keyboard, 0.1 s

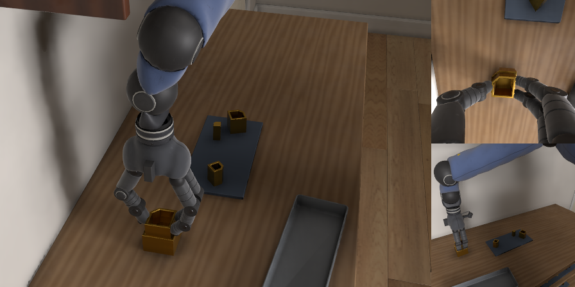R -89 766 791, 0 100 0, 98 0 -20, 40, tips 0 -32 176, 15 31 178, -15 31 178. Camera 833, 1 61 79, 100 -1 0

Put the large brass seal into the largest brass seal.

> x15
